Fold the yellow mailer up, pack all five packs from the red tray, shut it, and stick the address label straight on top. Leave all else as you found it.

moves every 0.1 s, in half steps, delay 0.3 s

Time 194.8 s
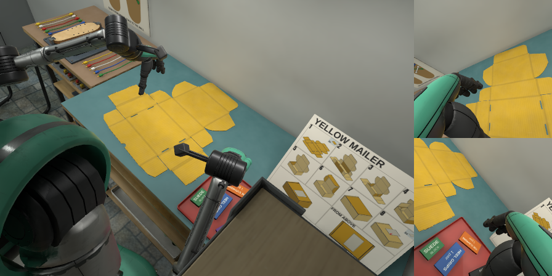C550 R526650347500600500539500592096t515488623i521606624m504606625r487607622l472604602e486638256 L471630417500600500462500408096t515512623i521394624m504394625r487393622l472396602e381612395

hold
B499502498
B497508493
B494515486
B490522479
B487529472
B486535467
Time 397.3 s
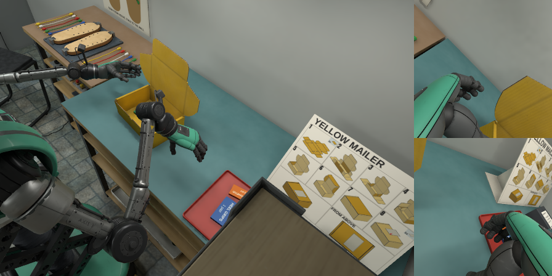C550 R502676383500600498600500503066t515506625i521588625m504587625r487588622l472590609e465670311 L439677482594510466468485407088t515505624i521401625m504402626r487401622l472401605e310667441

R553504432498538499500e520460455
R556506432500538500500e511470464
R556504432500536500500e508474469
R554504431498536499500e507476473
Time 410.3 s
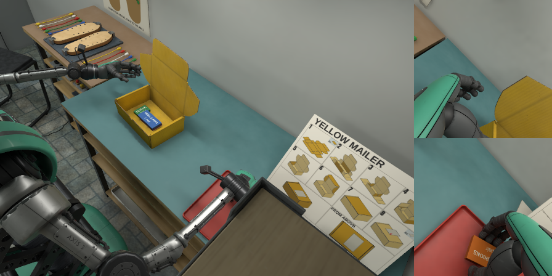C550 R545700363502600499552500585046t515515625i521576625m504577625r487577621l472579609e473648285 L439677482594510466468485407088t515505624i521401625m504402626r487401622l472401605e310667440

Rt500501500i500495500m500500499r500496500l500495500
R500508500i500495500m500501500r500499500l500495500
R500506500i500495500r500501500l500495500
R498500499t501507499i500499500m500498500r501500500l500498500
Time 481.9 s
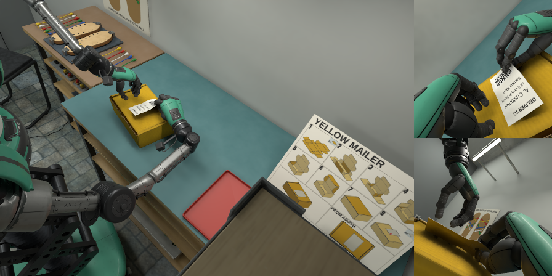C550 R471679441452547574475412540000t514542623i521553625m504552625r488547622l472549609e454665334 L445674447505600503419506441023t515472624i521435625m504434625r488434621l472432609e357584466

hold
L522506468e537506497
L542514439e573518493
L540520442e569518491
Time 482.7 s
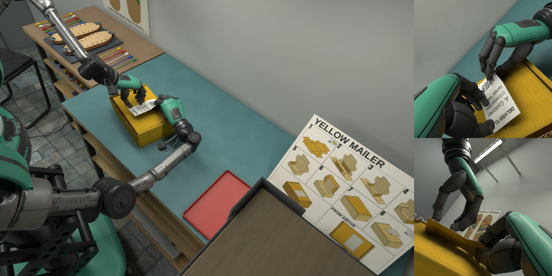C550 R471679441449547572474412539000t514542623i521553625m504552625r488547622l472549609e455664335 L450676439504600503419506441023t515472624i521435625m504434625r488434621l472432609e368586464

Rm501493496 L503516499
L503510499
Li501498501
Lt502500501m501499501
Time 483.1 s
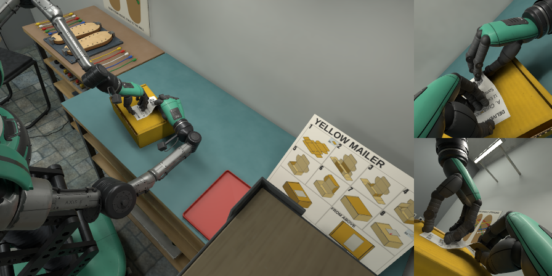C550 R471679441449547572474412539000t514542623i521553625m504552625r488547622l472549609e455664335 L453681435505600503419506441022t515472624i521436625m504434625r488434621l472432609e373591465

hold
Lt503500501i500497501
hold
Lt504500500
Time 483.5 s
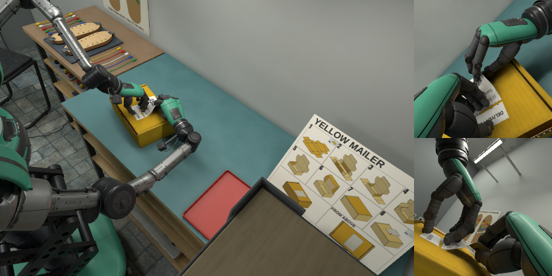C550 R471679441449547573474412539000t514542623i521553625m505552625r488547622l472549609e455664335 L453681434505600503419506441022t513472624i521436625m504435625r488434621l472432609e373591465

Li500496500
Rt500508498i500494498m500495498
R502498501t500503499i500498499m500498499 L499512502t505500501
R502496501t500499500i500501500m500501500r500501500 L499514502i500496501m499499500
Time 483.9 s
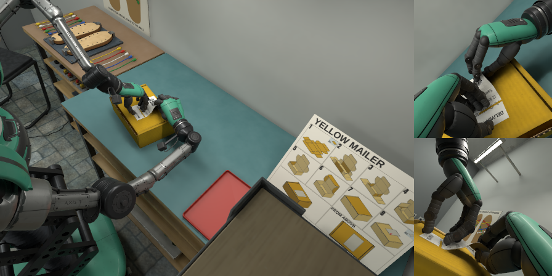C550 R471679441449547573474412539000t514542623i521553625m505552625r488547622l472549609e455664335 L453681434505600503419506441022t513472624i521436625m504435625r488434621l472432609e373591465

R502494501t500499500i500502500m500501500r500502500l500502500 L499516502
R504496501t500498500i500502500m500502500r500503500l500503500 L501518503t506500501m499499500
R504496501t500498500i500503500m500503500r500503500l500504500 L502520501m500499500
R504496501t500494500i500506500m500507500r500507500l500506500 L500522500
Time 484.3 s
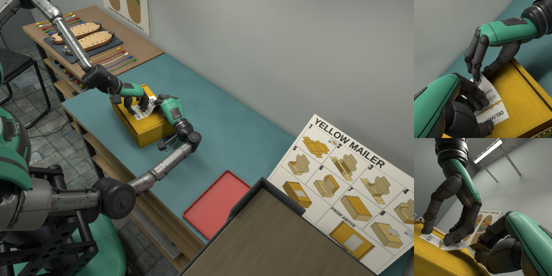C550 R471678441449547572474412539000t514541624i521553625m504552625r488547622l472549609e455664335 L453681434505600503419506441022t513472624i521435625m504435625r488434621l472432609e373591465

R504498501t501491500i500507500m500508500r500513501l500511500 Lt507501500i500497501m501500500
Rt501490500r500510500l500509500 Lm500501500
Rt502491500r500507500l500507500
Rl500504500 Lt508502501
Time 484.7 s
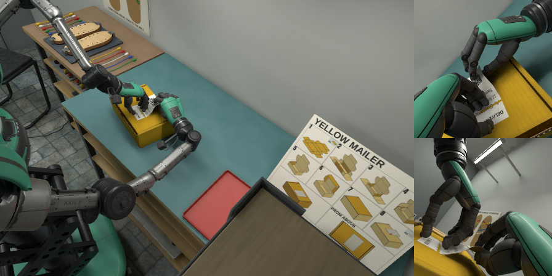C550 R471677441449547573474412539004t514538624i521557625m504556625r488552622l472553609e455664335 L453681434505600503419506441022t513471624i521434625m504434625r488434621l472432609e373591465

Lt508503501
Rt500499501
R506502502t500500501 Lt509504502
Rt500502501
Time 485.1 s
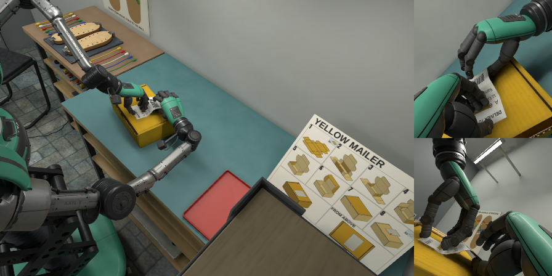C550 R471677441449547573474412539020t515527624i521562625m504562625r488562622l472563609e455664335 L453681434505600503419506441021t513471624i521434625m504434625r488434621l472432609e373591465

R506502502t500503500
Rt500503500 Lt510505502i501497501
Rt500503500
hold
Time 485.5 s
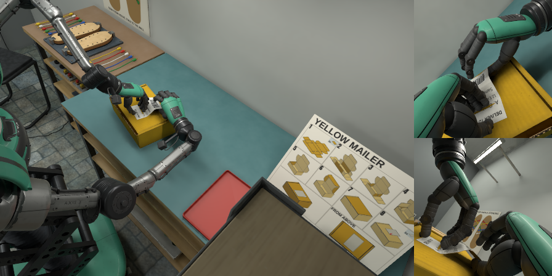C550 R471677441449547573474412539021t516526625i521562625m504562625r488563622l472565609e455664335 L453681434505600503419506442021t514470624i521434625m504435625r488434621l472432609e373591465

Rt499502500 Lt510505501
Lt510506501i500499500
Rt499501499
Li499500500
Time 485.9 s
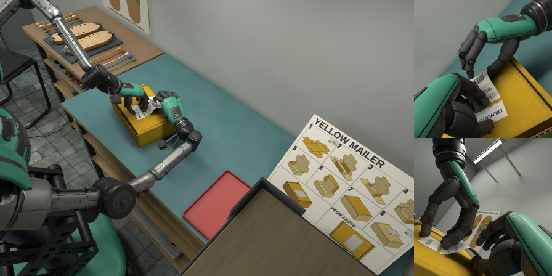C550 R471677441449547573474412539017t516530625i521562625m504562625r488563622l472565609e455664335 L453681435505600503419506441022t514471624i522433626m504435625r488434621l472432609e373591465

R506500496
R508498490 Li499500500
R510498489t500499500 L499522497t511506501
R513498488
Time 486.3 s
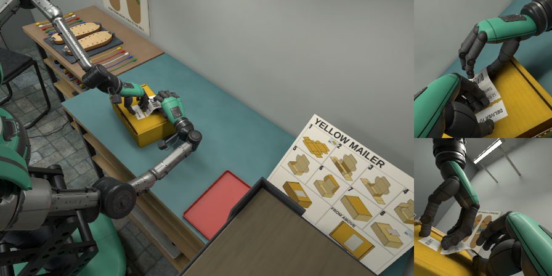C550 R471677441449547573474412539016t515532624i521562625m504562625r488563622l472565609e455664335 L453681435505600503419506441023t514471624i522433626m504435625r488434621l472432609e373591465

R517500483e511496487 Li500501500
R523498477t501499501 L499522497
R535488462
R548476445t499500500 Lt507505502i500501499
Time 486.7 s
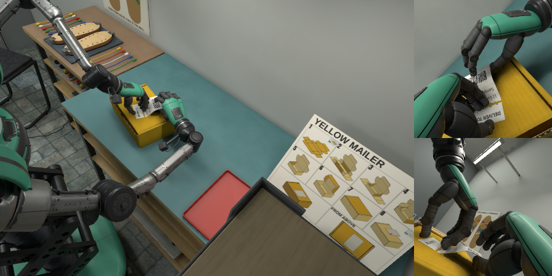C550 R473676439449547573474412539016t515531624i521562625m504562625r488563622l472565609e456664333 L453681435505600503419506442023t515472624i521433626m504435625r488434621l472432609e373591465

R558466430t498501500
R558462430 Lt506505502
R537478458 Lt505506501
R513494488 Lt505506501
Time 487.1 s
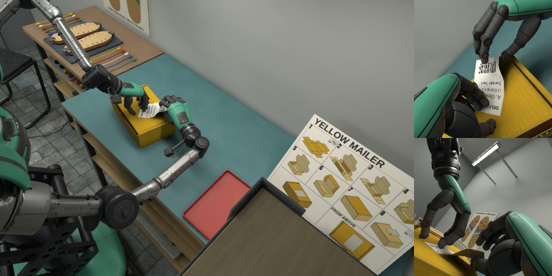C550 R479674431450547573474412539018t516529625i521562625m504562625r488563622l472565609e459663327 L453681435505600503419506441023t518472624i521435625m504435625r488434621l472432609e373591465

Rt499501499 Lt504506501
Lt504506502
Lt503506502
hold
